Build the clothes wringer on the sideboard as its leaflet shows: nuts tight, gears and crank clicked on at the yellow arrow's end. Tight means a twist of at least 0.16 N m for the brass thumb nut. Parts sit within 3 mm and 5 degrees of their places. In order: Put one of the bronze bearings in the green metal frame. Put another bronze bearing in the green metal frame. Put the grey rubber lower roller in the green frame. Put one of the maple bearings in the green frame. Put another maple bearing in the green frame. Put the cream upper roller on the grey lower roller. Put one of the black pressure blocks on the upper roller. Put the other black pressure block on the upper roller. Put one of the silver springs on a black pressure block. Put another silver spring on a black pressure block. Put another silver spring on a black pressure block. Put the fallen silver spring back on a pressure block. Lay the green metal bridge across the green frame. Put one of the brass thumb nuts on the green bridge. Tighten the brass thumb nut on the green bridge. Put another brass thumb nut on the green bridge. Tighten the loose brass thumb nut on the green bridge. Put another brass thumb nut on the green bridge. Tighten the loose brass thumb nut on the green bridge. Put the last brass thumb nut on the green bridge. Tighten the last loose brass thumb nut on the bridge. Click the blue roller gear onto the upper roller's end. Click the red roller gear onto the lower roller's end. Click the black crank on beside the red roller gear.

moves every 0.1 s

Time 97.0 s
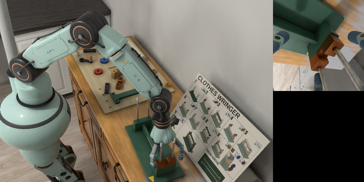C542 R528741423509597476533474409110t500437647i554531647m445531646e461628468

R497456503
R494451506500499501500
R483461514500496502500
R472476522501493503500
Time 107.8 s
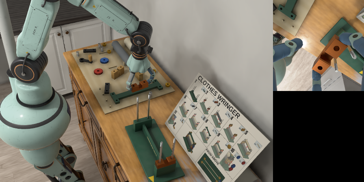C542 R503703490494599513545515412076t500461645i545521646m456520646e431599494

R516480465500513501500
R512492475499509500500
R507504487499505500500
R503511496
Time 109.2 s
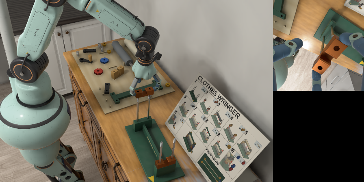C542 R507703481495599513533514407076t500461645i545521646m456520646e435601490

R499504501502499500500
R499508501504498501500
R499508501503499501500
R500506500
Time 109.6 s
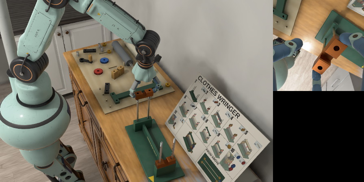C542 R507706481494598517534518408076t500461645i545521646m456520646e436602489

R499503500
hold
R500499500
hold
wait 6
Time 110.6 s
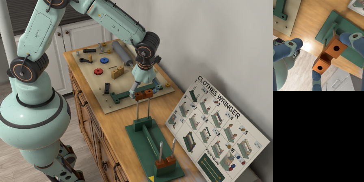C542 R507707481494598517534518408076t500461645i545521646m456520646e437603489

R500507500500500501500
R501514499501500501500
R501513499
R500509499
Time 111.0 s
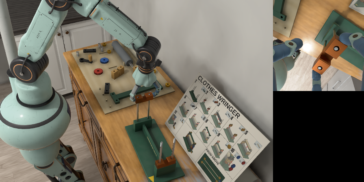C542 R507711481493598518534520408075t500461645i545521646m456520646e439604488

R499505500
hold
R500504501
hold
hold
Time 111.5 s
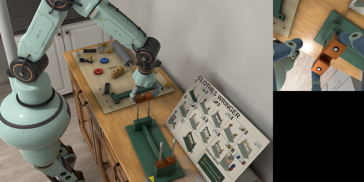C542 R507712481493598518534519408075t500461645i545520646m456519646e440604488

hold
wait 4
R499501501
R499500500501500501500
hold
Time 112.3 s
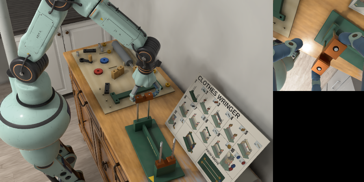C542 R507712481493598518534519408075t500461645i545520646m456519646e440604488

R500502499
R500502500
R499502501
R498501501
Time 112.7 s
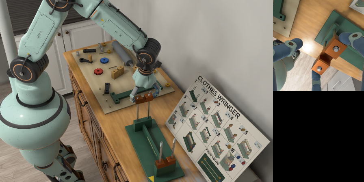C542 R507713481492598519534520408075t500461645i545520646m456519646e440605488

hold
R500499501
R501499501
R501500500
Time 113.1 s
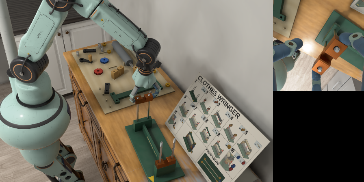C542 R507713481493598519534520408075t500461645i545521646m456520646e440605488

R500500499
R499500499
R499500498
R500500499
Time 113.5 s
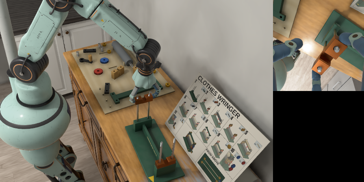C542 R507713481492598519534520408075t500461645i545521646m456520646e440605487

R501500501
R501501501
R500501500
hold
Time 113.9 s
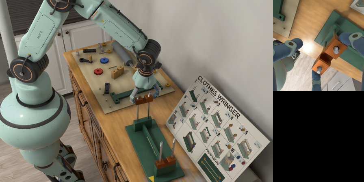C542 R507714481492598519534520408075t500461645i545521646m456520646e441605487

hold
hold
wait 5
R499510501493500497500
R498522502486500494500
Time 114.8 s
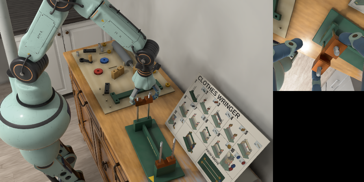C542 R507717481495599512534513407075t500461645i545521646m456520646e440605488

R498526504482501493500
R498525504480501493500
R498525504480500493500
R499526503482500493500
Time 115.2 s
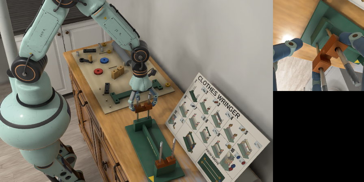C542 R506729482505599484534483407075t500461645i545521646m456520646e441605495

R499524502488500495500
R499523501494500497500
R499524501
R500525501
